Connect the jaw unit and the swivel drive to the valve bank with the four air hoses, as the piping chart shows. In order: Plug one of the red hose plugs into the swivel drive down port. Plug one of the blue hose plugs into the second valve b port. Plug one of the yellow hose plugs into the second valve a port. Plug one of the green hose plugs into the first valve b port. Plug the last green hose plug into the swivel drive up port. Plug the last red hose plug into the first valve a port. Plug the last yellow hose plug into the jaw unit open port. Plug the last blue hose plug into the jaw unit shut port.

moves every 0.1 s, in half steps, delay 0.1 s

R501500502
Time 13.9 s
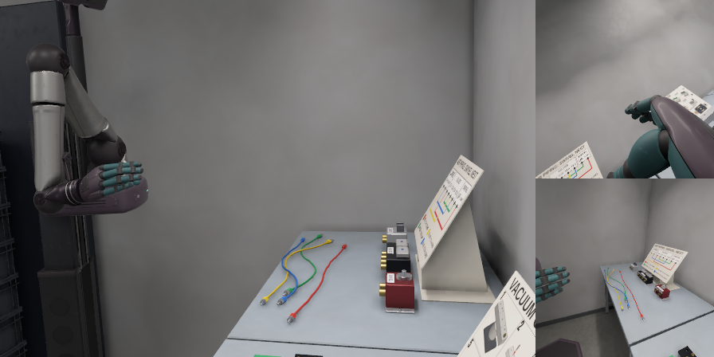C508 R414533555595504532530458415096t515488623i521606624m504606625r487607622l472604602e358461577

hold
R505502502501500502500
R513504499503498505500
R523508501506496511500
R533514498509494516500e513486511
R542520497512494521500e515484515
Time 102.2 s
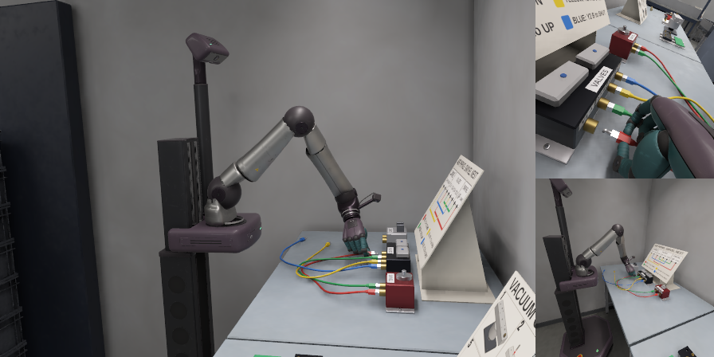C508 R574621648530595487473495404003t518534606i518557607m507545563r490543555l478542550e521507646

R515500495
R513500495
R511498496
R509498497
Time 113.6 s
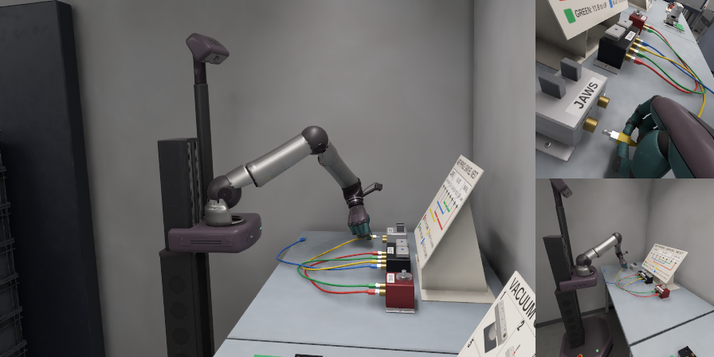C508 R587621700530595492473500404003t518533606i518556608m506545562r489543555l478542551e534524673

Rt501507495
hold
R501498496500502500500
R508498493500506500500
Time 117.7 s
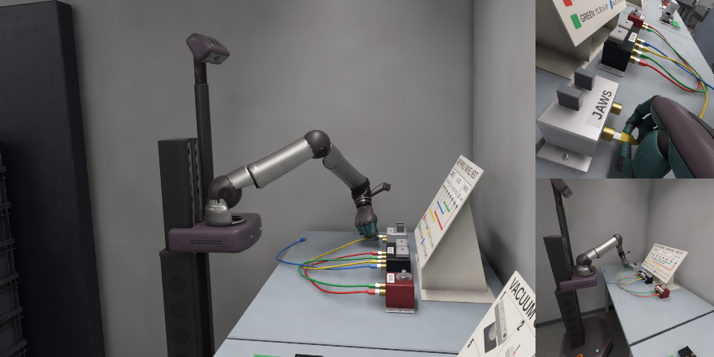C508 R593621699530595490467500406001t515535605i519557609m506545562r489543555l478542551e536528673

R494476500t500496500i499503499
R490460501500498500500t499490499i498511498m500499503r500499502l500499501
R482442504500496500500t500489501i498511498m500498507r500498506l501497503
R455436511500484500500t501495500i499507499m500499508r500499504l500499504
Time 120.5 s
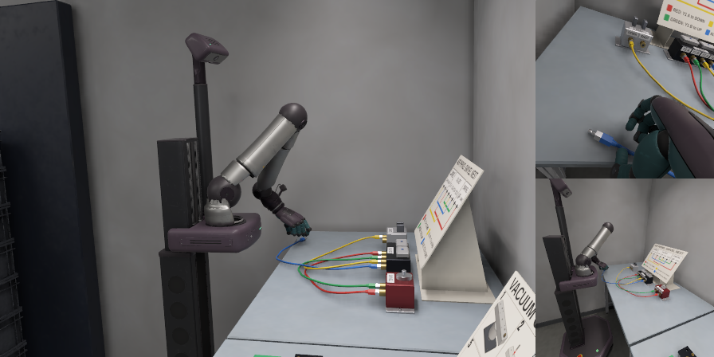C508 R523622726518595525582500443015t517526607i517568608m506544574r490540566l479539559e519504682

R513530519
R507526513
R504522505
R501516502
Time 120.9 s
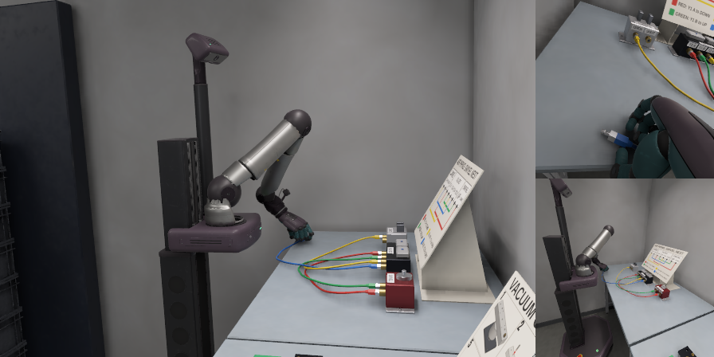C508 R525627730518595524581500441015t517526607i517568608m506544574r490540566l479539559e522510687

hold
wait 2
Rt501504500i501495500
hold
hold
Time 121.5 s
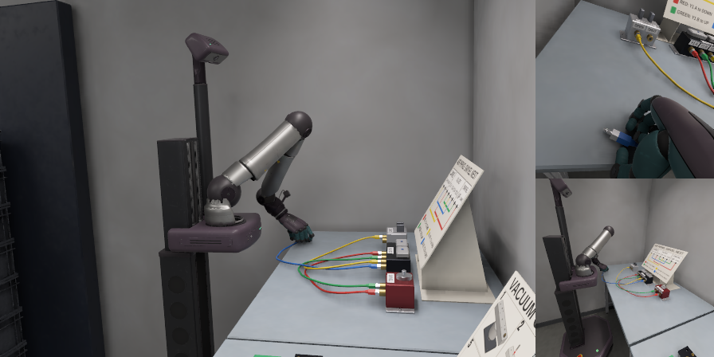C508 R526628730518595525581500441014t517526606i517567607m506544574r490540566l479539559e523511688

Rt500503501i500495501
hold
Rt499497501i500495501
Ri500495500
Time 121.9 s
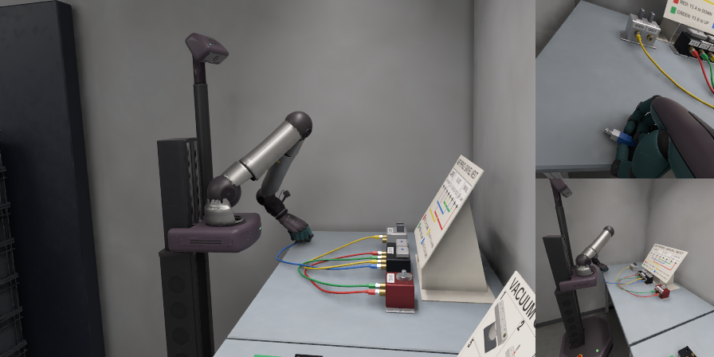C508 R526628730518595525581500441007t518531606i518561608m506544574r490540566l479539559e523511688

R497504499i501495500
Ri501495500
Rt500503499i500497498
Rt501512496i502491494m500500497r500501498l500500498
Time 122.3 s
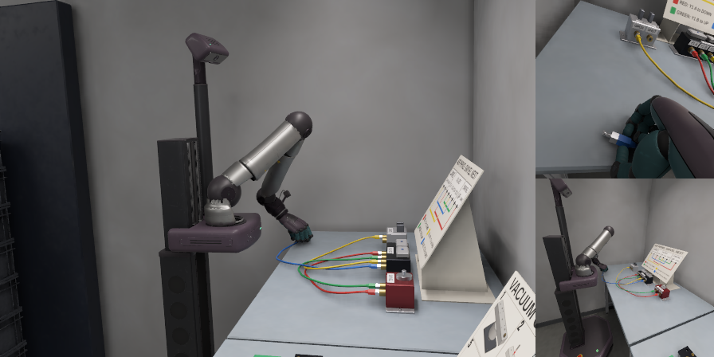C508 R526629730518595525581500441007t517528606i519556608m506544574r490540566l479539559e523511688

Rt502520492i503485489r500500497
R497494499t502520490i504483488m500500497l501500497
R499482496t502520490i503481488m500500497r500500497
R504460492500506500500t502518491i503481489m500500497r500500497l501501498
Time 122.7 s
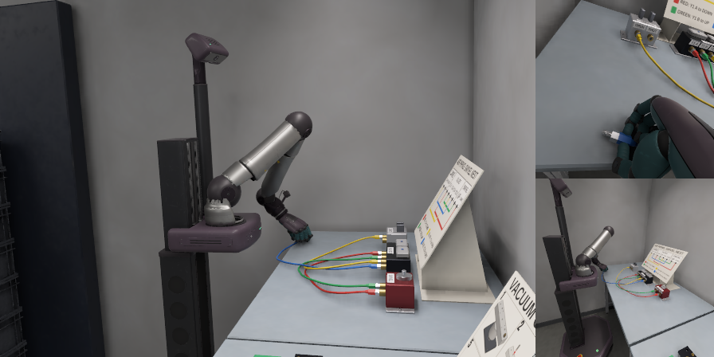C508 R526629730518595525581500441002t518533605i519556607m507544571r490540563l479540557e523511688

R514438485503514501500t502513493i503484491m500500497l500500498
R536432470504528505500t501508495i502488494m500500497r500500497l500500498e470448428
R561442451507540508500t501507495i502489494m500500497l500500498e476456413
R580458438510552509500t501509494m500500497r500501497l500501498e485472414
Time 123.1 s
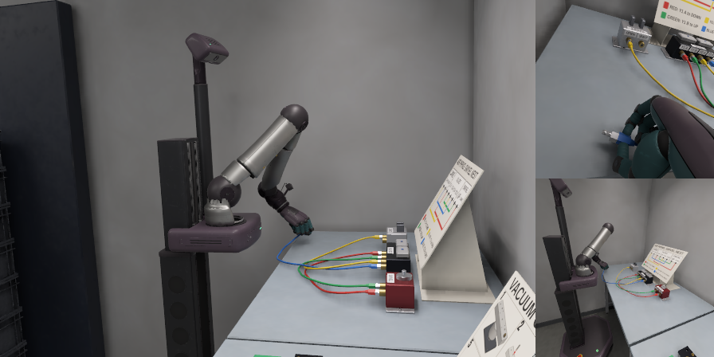C508 R528620728519595524576501435002t518533607i519556608m507544568r490540560l479540555e519504681

R586474432512556509500t501508495m500500497l500501498
R585486434513558508500r500501498l500501498
R581492436513558508500m500501498r500501498
R579494436513558506500
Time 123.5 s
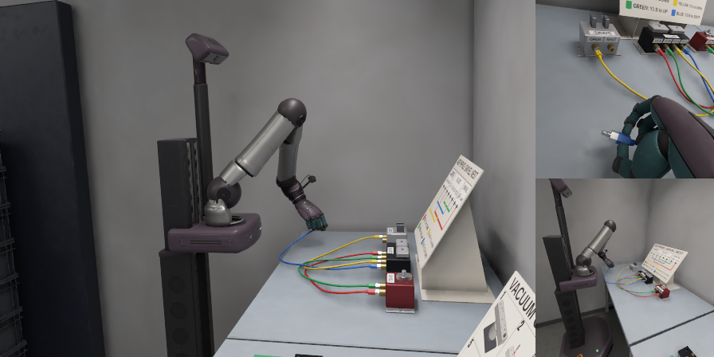C508 R543614717521595524550510414002t518533607i520556608m507544564r490541557l478541552e517500667

R577494437515558505500
R579494436514558504500r500502500l500501499
R581496436515558501500
R588502435515558499500
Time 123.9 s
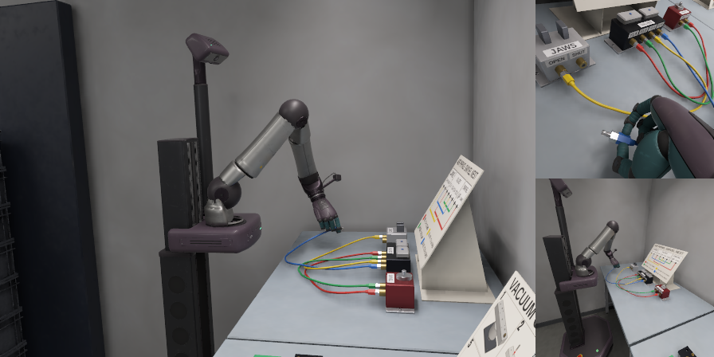C508 R558614706526594524517520403003t518533607i520556608m507545563r490542556l478541551e518502658

R595510433515556499500t501510493i501487493
R595520437513550500500t502509494i501488494r499500499
R582530450510538499500t502511492i502486492
R563532467506524498500t502514491i503485491
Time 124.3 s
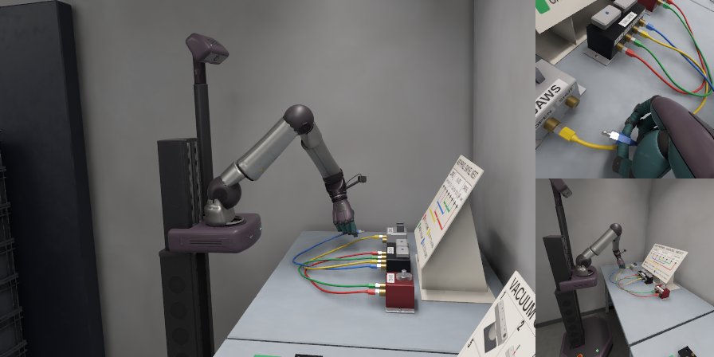C508 R575615695534592521484528405002t518533607i519556608m507545563r490543556l478542550e522507652

R542530481t501516490i504483489
R525520491t501512492i503486492m500501499
R511512494t500508495i502490495
hold
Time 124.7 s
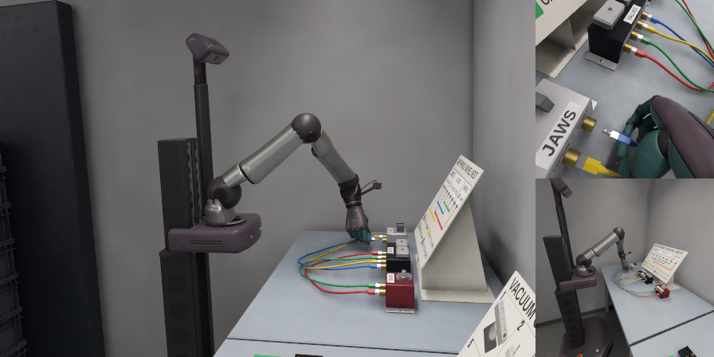C508 R584621690536591520474530408002t518533607i519556608m507545563r489543556l478542550e527513651

hold
R497498499
hold
hold
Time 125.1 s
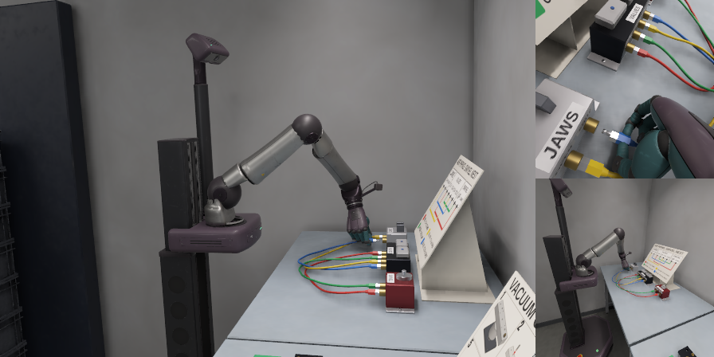C508 R585621690537591520474530408003t518533607i519556608m507546562r489543556l478542550e527514651

hold
R498498501
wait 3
R503498497502502499500
R506498494503502501500
R512498492
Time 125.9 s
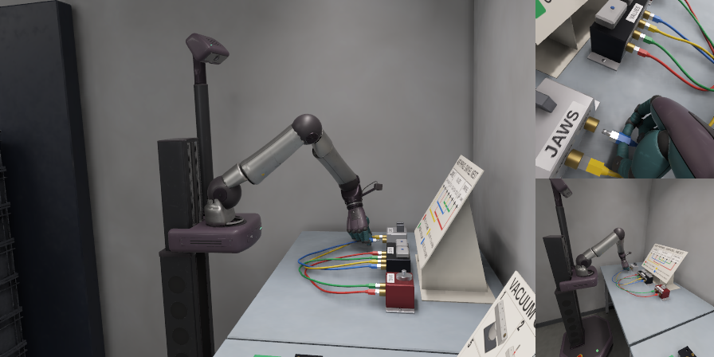C508 R585621690537591520474531408003t518533607i519556608m507546562r489543556l478542550e527514651

R513498493
R513498493
R511498494
R507498495
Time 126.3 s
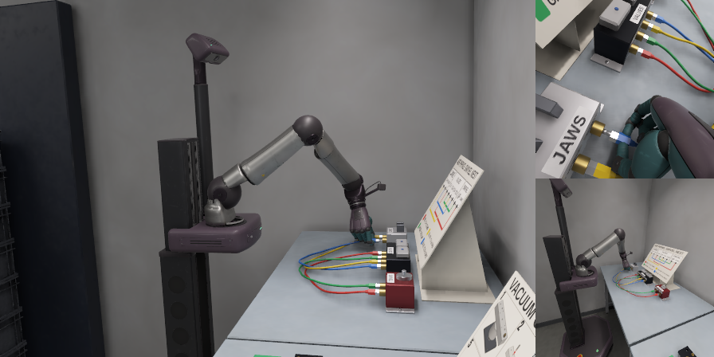C508 R587621689536591521473531409003t518533607i519556608m507546562r489543556l478542550e528515651

Rt501509493i502488494m500499501
Rt502512492i503486492
Rt502514491i503484491
Rt503516490i504483490
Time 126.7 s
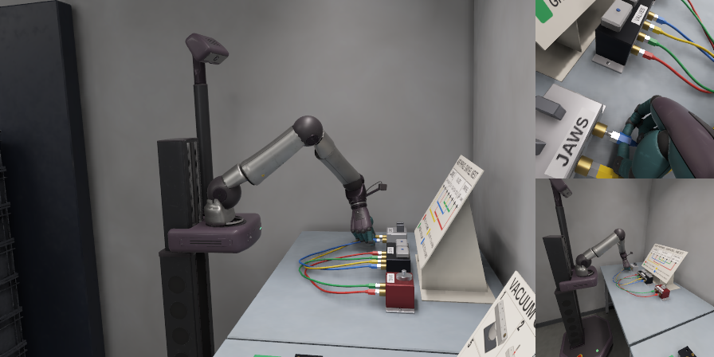C508 R588621689536591520473531409002t517533607i518556608m507545563r489543556l478542550e528515651

R504498499t503518488i504480487
R506498498501504502500t503519487i505479486
R509498497501508502500
R514496497501510502500
R518496496501510502500
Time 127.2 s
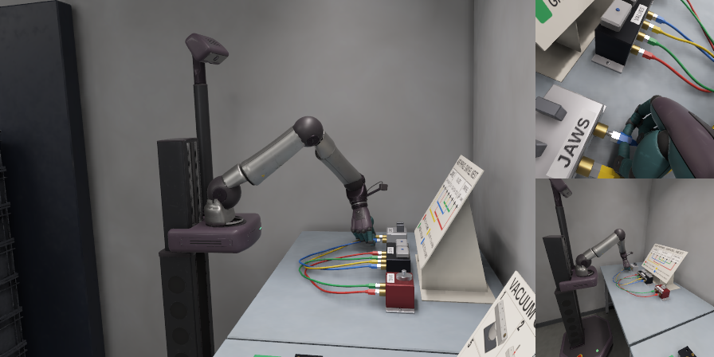C508 R588621689536591520471531410001t517534606i519556608m507545563r489543556l478542550e529516651

R517496494501508502500
R519498493503508501500
R521498493503508501500
R523496494501508502500
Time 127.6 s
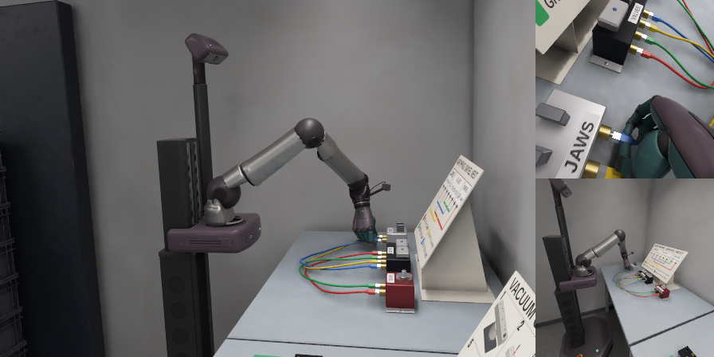C508 R590621689535592518466531411001t516535606i518557608m507545563r489543556l478542550e530517651

R523496494501506502500
R520498497501506502500
R520496497
R520496497500506500500
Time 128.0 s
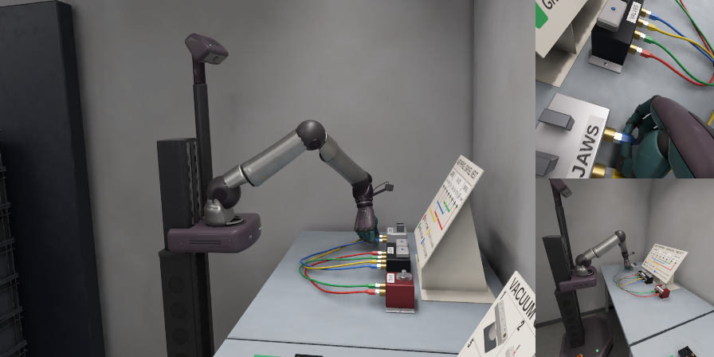C508 R591621689535592517461531413000t514536605i518557608m507545563r489543556l478542550e531519652

R522494497
R520494497500504500500t506516490i505478484
R512494498501494497500
R499496498501486496500
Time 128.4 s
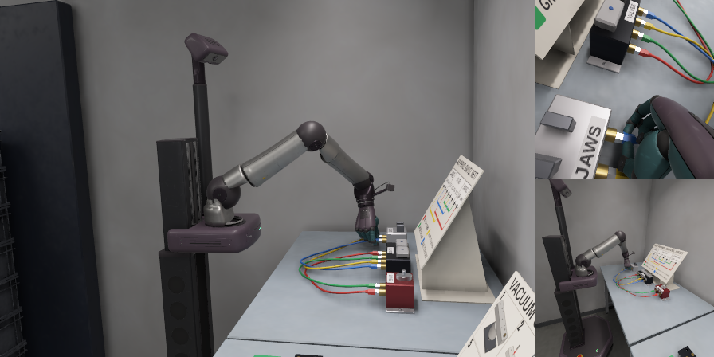C508 R592621689534592516458530414000t513537604i518558609m507545563r489543556l478542550e531520652

R491496499500480494500
R487496498498482494500
R487496498499488496500
hold
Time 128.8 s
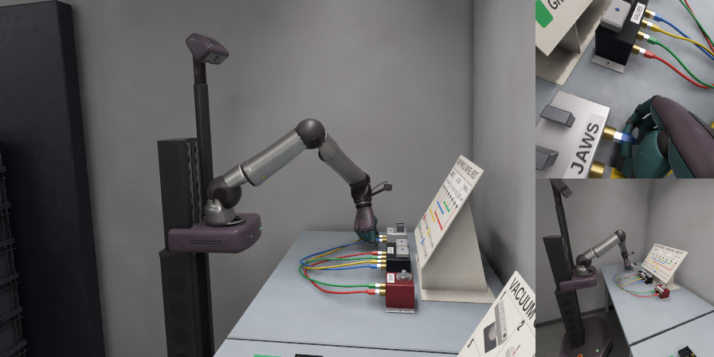C508 R591621689536591519467531411000t515536605i519557609m507545563r489543556l478542550e530517651

hold
hold
R493494498t502514492i503483489
R493490498t501505498i501494497
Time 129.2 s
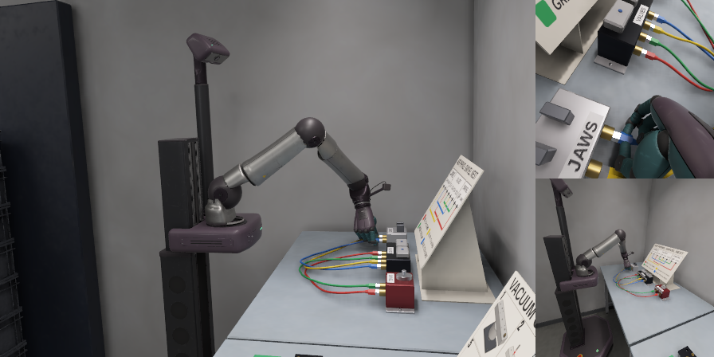C508 R591621689536591520469531410001t516535605i519557609m507545563r489543556l478542550e529517651

R492480494t500499500i500501500
R489470493t500497500i499503500
R479450488498500501500t500495499i500504499
R468434486496500499500t499485501i498517498m500499505r500498504l501498503
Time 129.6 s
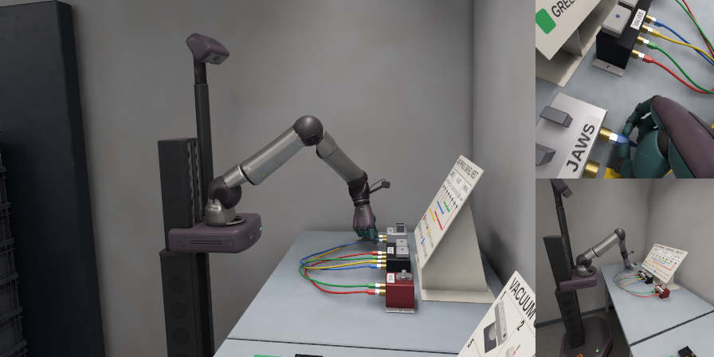C508 R589618688536591520469531410004t516533606i518560609m507545563r489543556l478542550e528515650

R440422493486500503500t499482503i497520500m500498507r500499504l501497504
R414414503476500504500t499487502m500499509r500498507l500498504
R395412515468500505500t500494501l500499503
R391416521464500506500i500501500m500501504r500500504l500501504
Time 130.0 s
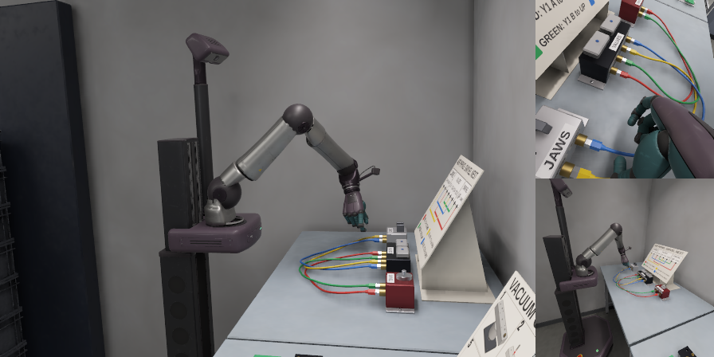C508 R579604687535593511469522408030t515516608i516579609m507543571r490541561l478540554e520505651

R401428520468502505500r500500502
R417442516474502505500r500500502
R439458513482502504500t500499500m500500501l501500501
R456470509489500504500r500500502
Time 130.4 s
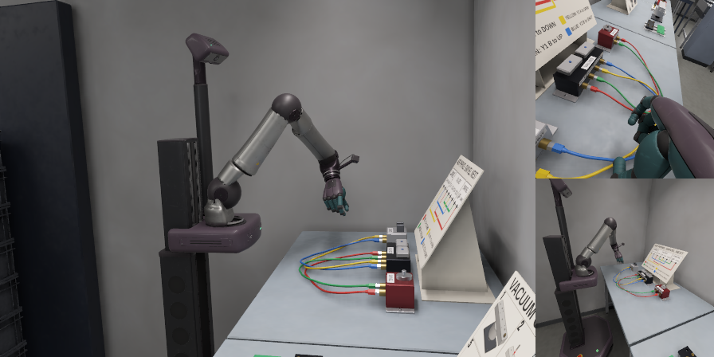C508 R562592690532594494468505405032t515515608i516579609m507544573r490541564l478540558e512497658

R474484505494500502500
Rl500499501
hold
hold
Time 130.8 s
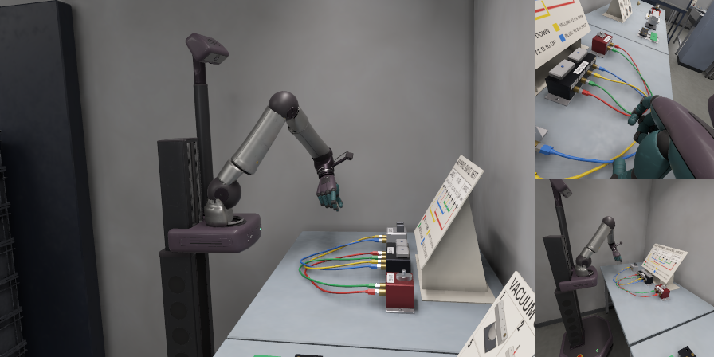C508 R558589691531595490468501405032t515514608i516579609m507544574r490541566l478540559e510495660

hold
hold
hold
hold
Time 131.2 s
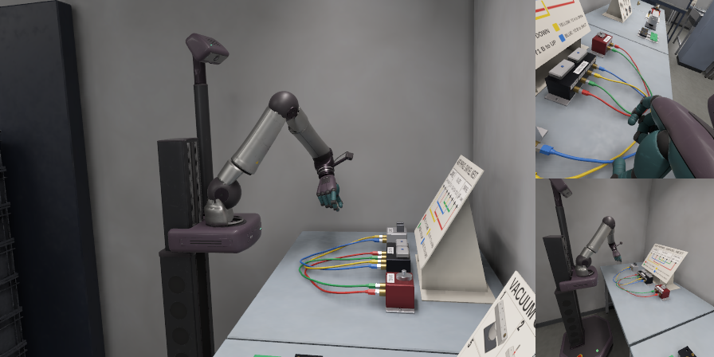C508 R558590691531595490468501405032t515514608i516579609m507544574r490541566l478539559e510495660

hold
hold
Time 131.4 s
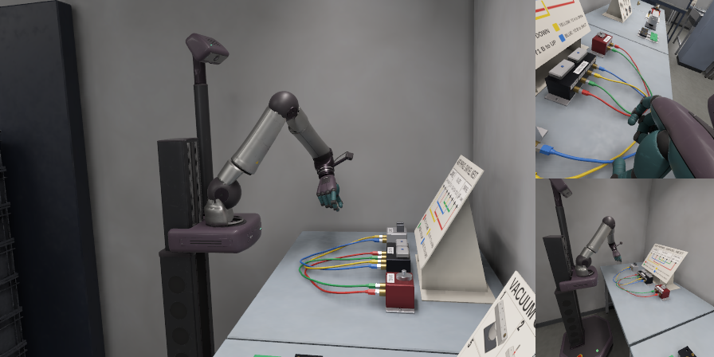C508 R558590691531595490468501405032t515514608i516579609m507544574r490541566l478539559e510495660

hold
hold
hold
hold
hold
hold
R497498499
done
